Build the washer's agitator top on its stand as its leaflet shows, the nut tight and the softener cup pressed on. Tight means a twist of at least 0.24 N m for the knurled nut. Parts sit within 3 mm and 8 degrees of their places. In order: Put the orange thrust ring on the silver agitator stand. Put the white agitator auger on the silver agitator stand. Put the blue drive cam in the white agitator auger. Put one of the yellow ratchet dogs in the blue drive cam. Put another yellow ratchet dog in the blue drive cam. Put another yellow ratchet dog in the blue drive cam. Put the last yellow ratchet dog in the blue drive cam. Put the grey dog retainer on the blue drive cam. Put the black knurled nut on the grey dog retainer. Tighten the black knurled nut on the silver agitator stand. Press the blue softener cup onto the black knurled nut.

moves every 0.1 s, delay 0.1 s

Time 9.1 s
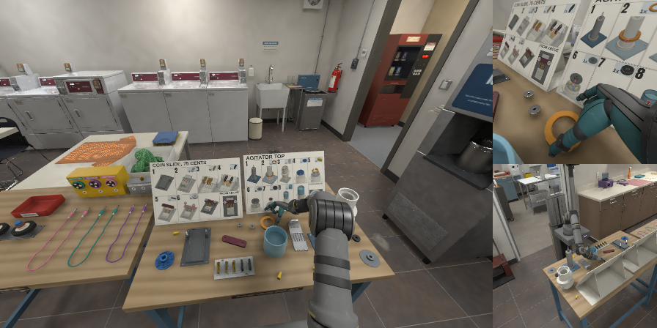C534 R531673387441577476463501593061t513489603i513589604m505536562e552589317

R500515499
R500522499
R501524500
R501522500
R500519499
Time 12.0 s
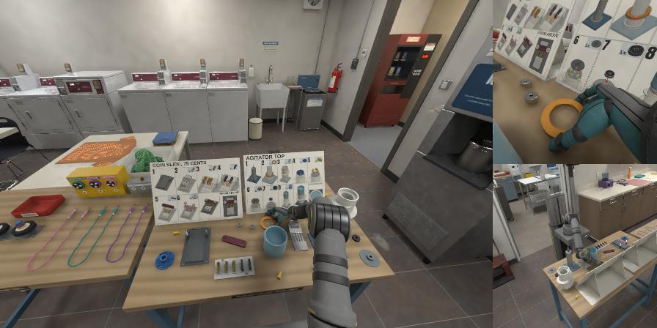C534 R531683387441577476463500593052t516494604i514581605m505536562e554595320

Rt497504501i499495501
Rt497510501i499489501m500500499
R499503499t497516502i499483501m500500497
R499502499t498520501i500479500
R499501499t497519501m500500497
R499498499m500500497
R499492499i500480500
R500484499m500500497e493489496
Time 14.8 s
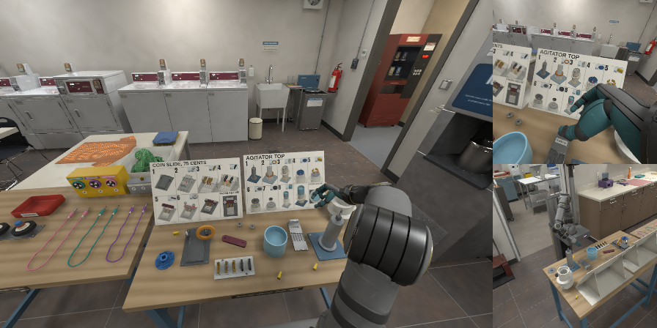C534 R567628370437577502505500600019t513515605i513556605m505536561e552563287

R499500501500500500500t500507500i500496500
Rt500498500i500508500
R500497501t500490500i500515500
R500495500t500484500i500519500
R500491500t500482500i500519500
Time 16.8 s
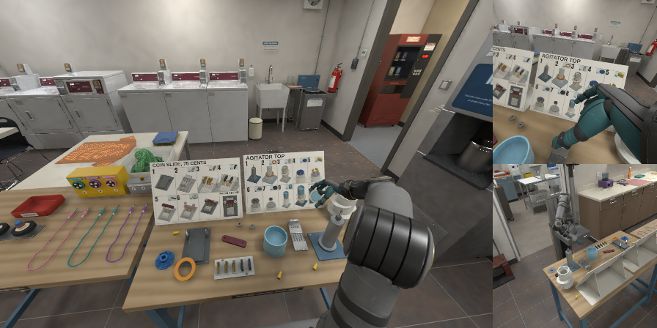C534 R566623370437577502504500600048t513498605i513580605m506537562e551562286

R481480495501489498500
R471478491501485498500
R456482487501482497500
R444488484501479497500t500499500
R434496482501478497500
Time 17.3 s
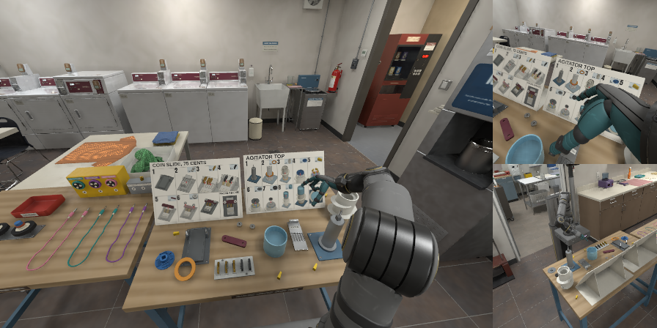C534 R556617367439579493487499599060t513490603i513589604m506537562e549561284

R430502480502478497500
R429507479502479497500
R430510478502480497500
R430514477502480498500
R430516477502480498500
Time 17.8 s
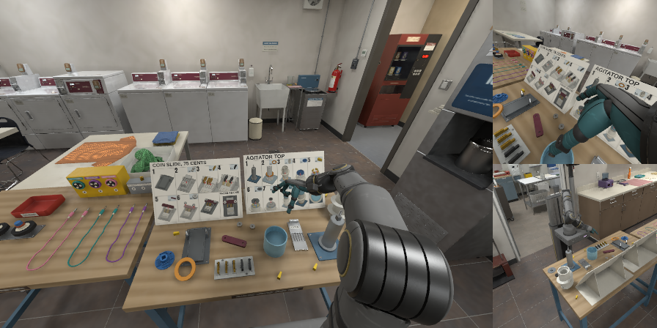C534 R530618358447582479460498592061t513490603i513589604m506537562e544558276

R430519479502481498500
R430521480502481498500
R430523480502482498500
R432524480502482499500
R433526479502482499500
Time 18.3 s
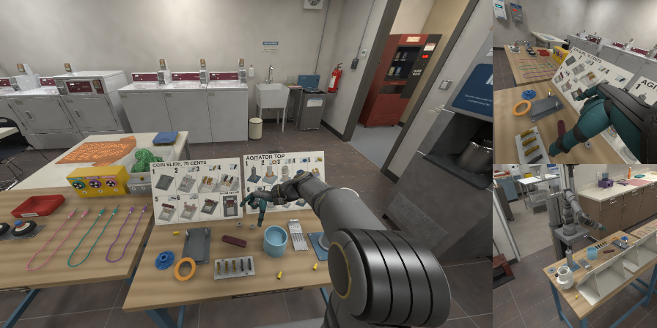C534 R503626350456584469438497579061t513490603i513589604m506537562e540557274

R434527479503482499500
R435530479503482499500
R436532480503482499500
R437534480503482499500
R438536481503482499500
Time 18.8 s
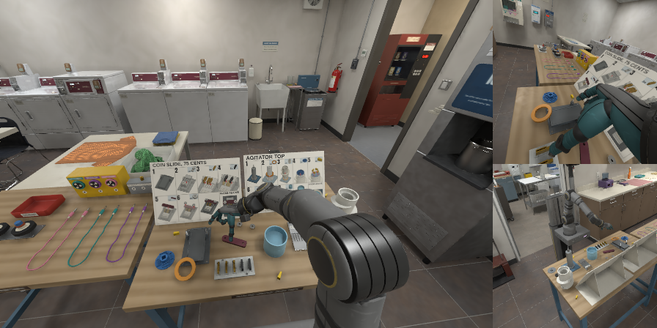C534 R478638341466586462421496561061t513490603i513589604m506537562e536559281

R439539481503482500500
R440543482503482500500
R445547483503483500500
R451549486503483500500
R462548489503485500500
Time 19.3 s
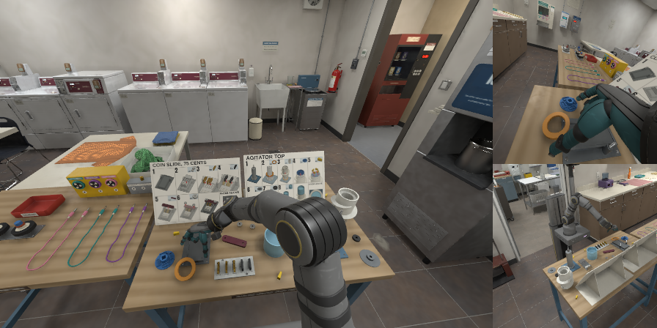C534 R456654334477588458408495540061t513490603i513589604m506537562e528566294

R472544492503487501500
R482537495502490501500
R489529496502493501500
R495519498
R498510499501498500500
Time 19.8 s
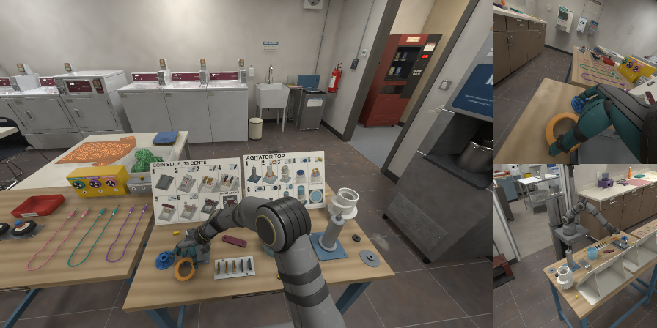C534 R446670331484589457403494525061t513490603i513589604m506537562e521577306

hold
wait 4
R502499500
R502498501
hold
hold
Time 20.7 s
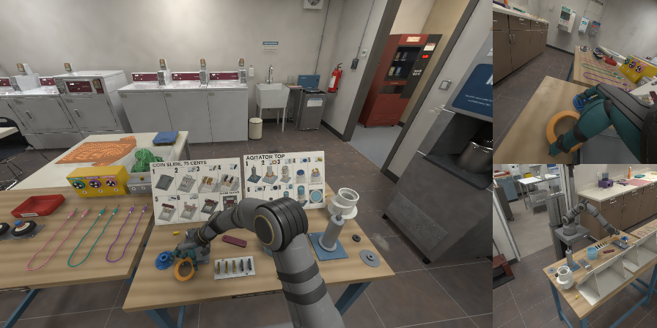C534 R446671331484589458403494524061t513490603i513589604m506537562e520578307

hold
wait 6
R500507501
R500514502
R500519504
R500520505501500500500
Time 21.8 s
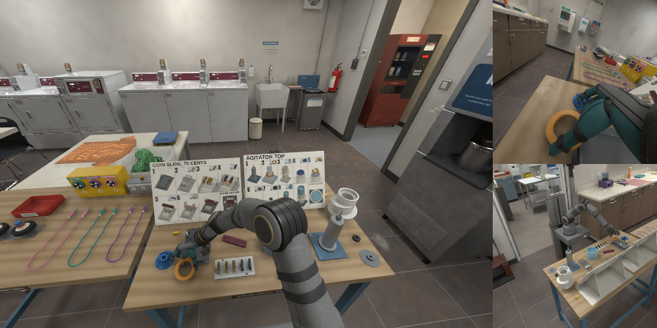C534 R446673331484589458403494524061t513490603i513589604m506537562e520579308

R500519505e494512508
R501516505
R501512503
hold
hold
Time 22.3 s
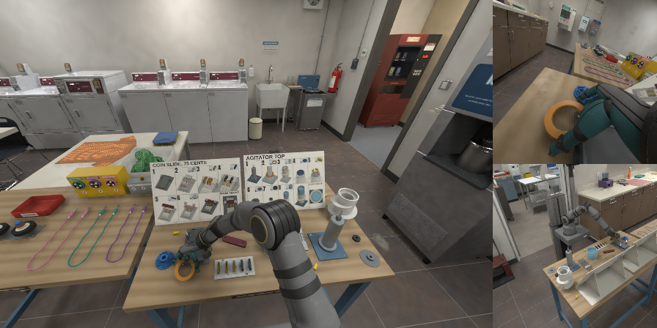C534 R446680333484590459403494524061t513490603i513589604m506537562e518584311

hold
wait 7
Rt500509502i500490502
Ri500489502
Rt500508501
Rt500502500i500498500
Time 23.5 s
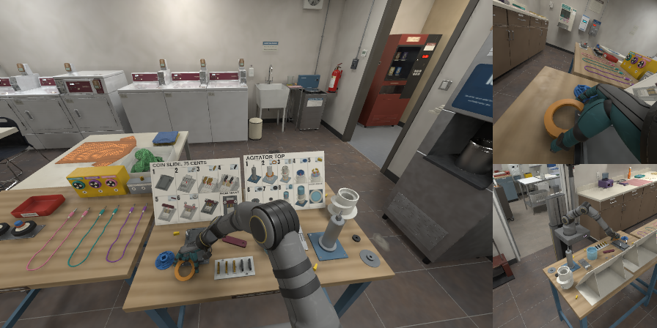C534 R446681333484590459403494524052t513495604i513582605m506537562e518584311

Rt500507501i500493501m500500499
Rt500512502i500487502m500500497
Rt500515502i500484502
Rm500500497
Rt501516502m500500497
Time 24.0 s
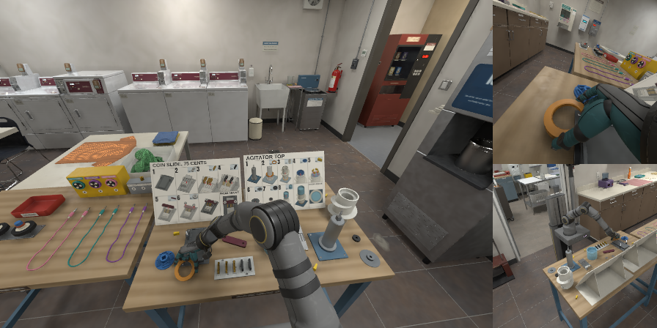C534 R446681333484590459403494524050t513496605i513580606m506537559e518584311

Ri501485501
Rm500500497
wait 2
R501498500t500515501m500500498
hold
R500496500
R500494500m500501498
R500488500
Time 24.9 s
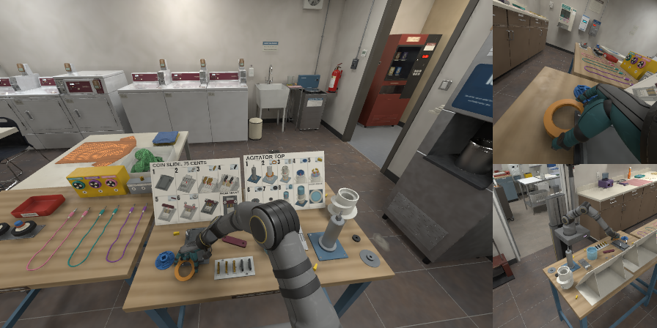C534 R446680333484590459403494524050t512496605i513580606m506537554e518584311

R502481500
R504469501499502500500
R508459501499505500500
R515448503498510500500
R524442504497514500500
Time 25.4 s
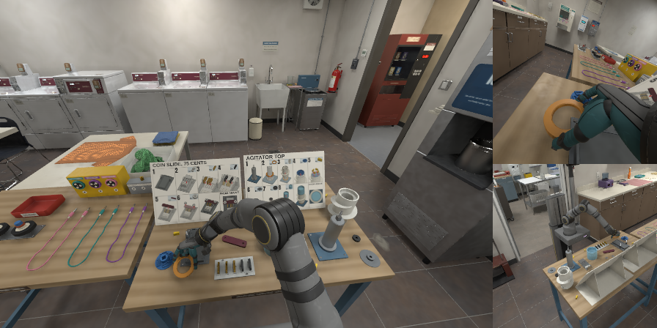C534 R446672333484590459403494525050t512496605i513580606m506538552e520579308

R535440505497517501500
R545443507496518501500
R554448508496519501500
R560453509496520501500
R565457509496520501500
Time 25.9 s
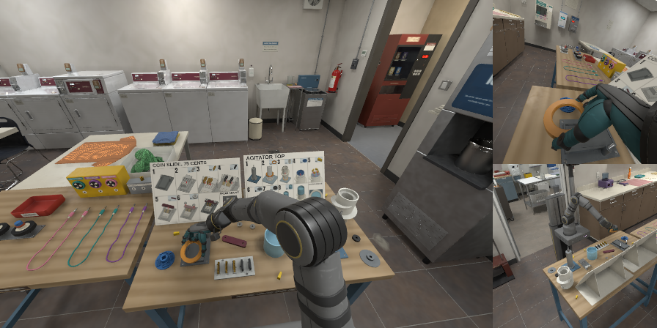C534 R459650336474588460411494546050t512496605i513580606m506538552e529565293

R568460509496520501500
R570464510496520502500
R571467510497519502500
R572470511497519502500
R573472512497519502500
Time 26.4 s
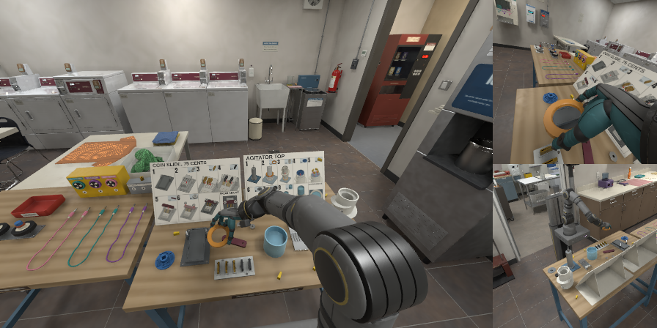C534 R483635339462586465427495568050t512496605i513580606m506538552e537557275

R573474512497520502500
R573476512497520502500
R573478511497520502500
R574479512497520502500t501516502
R575481513497520502500
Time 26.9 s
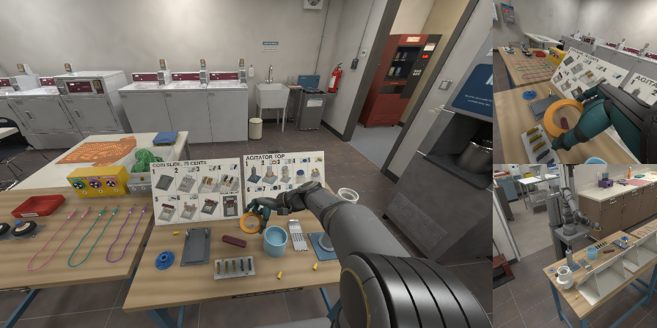C534 R511625344451583474448496585050t512496604i513580606m506538552e540556265

R575482514497520503500
R575485513498520503500
R576487512498521503500
R576489511498521503500
R577491511498522503500
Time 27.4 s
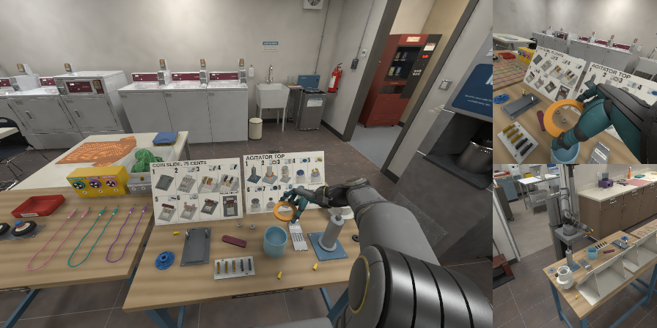C534 R539618350442580486473497596050t513496605i513580606m506538552e543556267

R577493512499522503500
R577496512499523503500
R576501513499524504500
R574506512499524504500
R567513511500524504500
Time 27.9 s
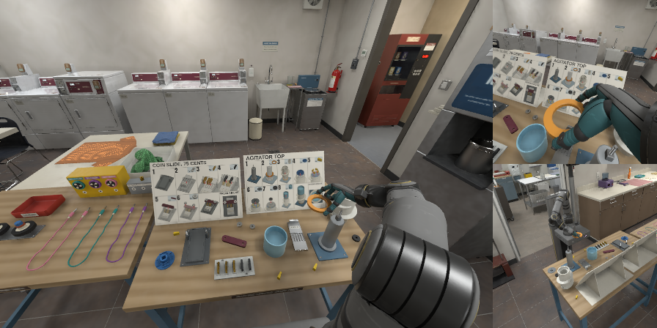C534 R568615355436577503502499600050t513496605i513580606m506538552e548558275

R558519508500523503500
R542526505501520503500
R527531503500516502500
R514535501500510501500
R506536501
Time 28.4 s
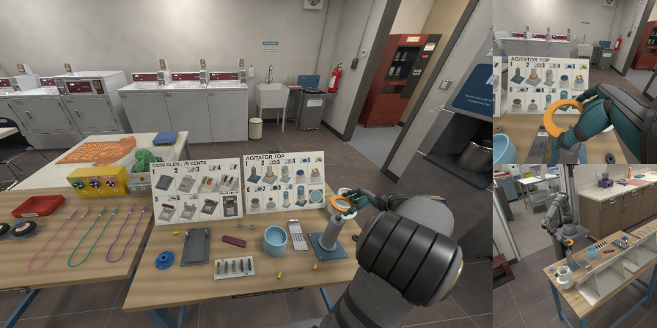C534 R589622359436574521530500595050t513496605i513580606m506538552e554561282

R502533501
R500527501500501500500
R499518500
hold
hold
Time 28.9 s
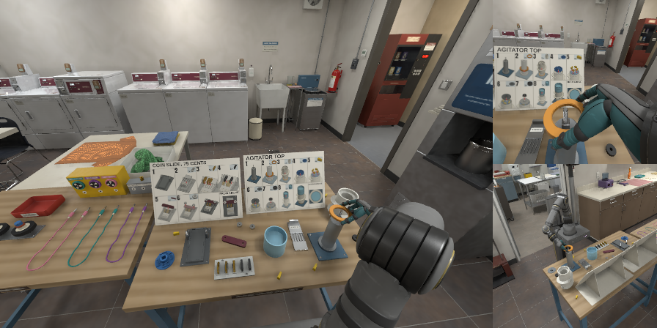C534 R591634359437574524535500594050t513496605i513580606m506538552e557563285

hold
R500500501
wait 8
R499500501
hold
hold
R500500500
hold
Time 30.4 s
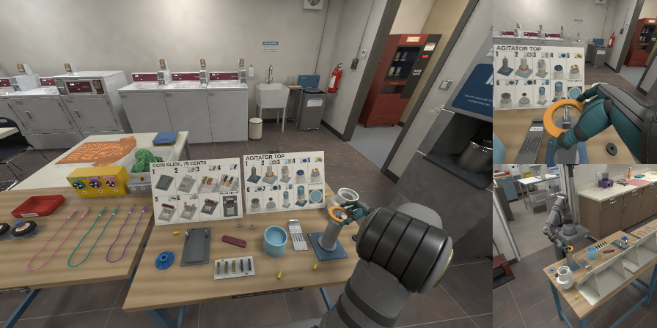C534 R590635359437574524535500594050t513496605i513580606m506538552e557563286

hold
R500505500500500501500
R499511499
R499515499500500502500
R500516498
R500516499
R500515500
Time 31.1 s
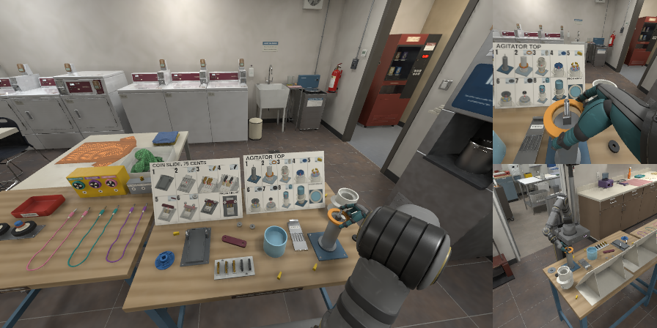C534 R590639359436573524535500594050t513496605i513580606m506538552e558564287

R500517500
R500520500
R500526500
R499534500
R499542500
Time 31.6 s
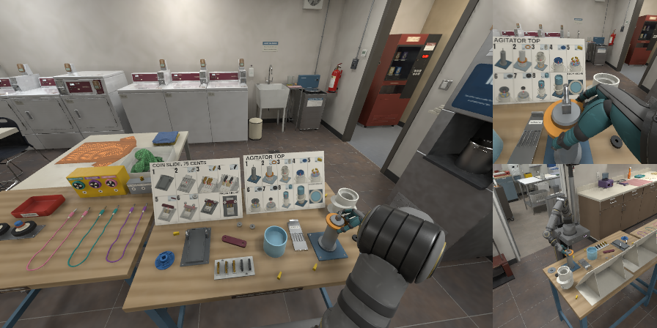C534 R590646359435572524535500594050t513496605i513580606m506538552e561566290

R499548500
R500551500e516524523
R500551500
R500547499
R500542499
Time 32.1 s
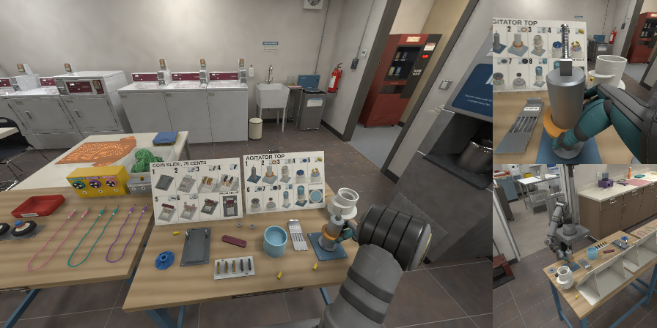C534 R590663359435572524535501594050t513496605i513580606m506538552e567574298

R500533499
R500525500
R499518500
R499513500
hold
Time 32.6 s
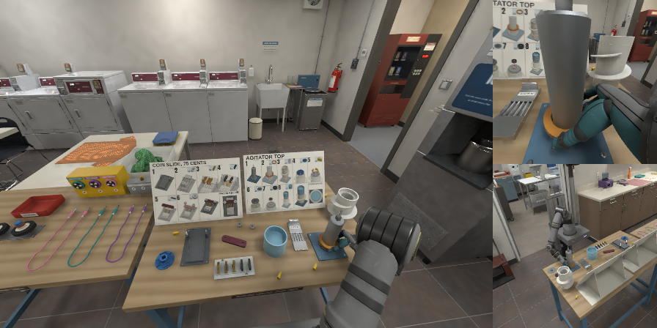C534 R589672359435572524535500594050t513497605i513580606m506538552e570577303

hold
hold
hold
Rt502515501i500485501
Rt502512501i500489501
Rt500504501i500496501
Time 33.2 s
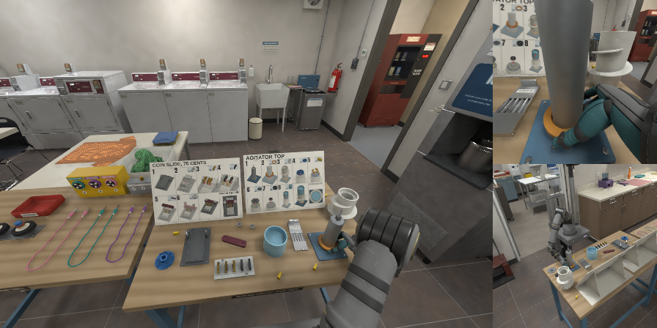C534 R590678358435572524535500594050t513497605i513581605m506538552e572582303

R500501501t499499500i500501500
Rt499498500
Rt500498500i500501500
Rt500498500i500502500
Rt500496499i500506499m500500502
Rm500499505
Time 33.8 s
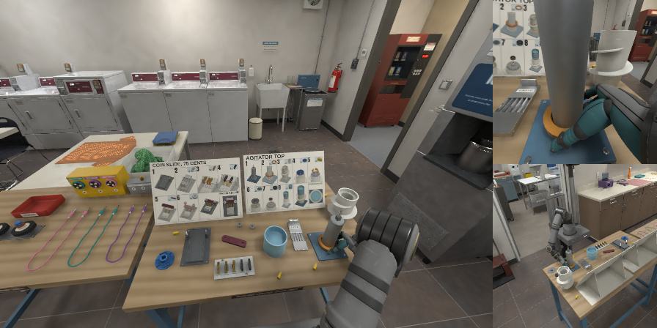C534 R590679358435572524535501594055t513493604i513585605m506538552e572583303

Rt500497499m500499504
Rm500499507
R500498500m500501506
R500494500m499501506
R499488501m499501505
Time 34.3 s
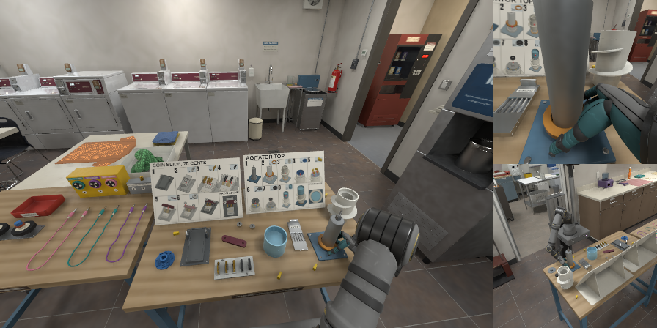C534 R590678358435573524535500594060t513490603i513588604m506537560e572583303

R499483501m500500505
R498478502
R499470501
R499461501
R499449501
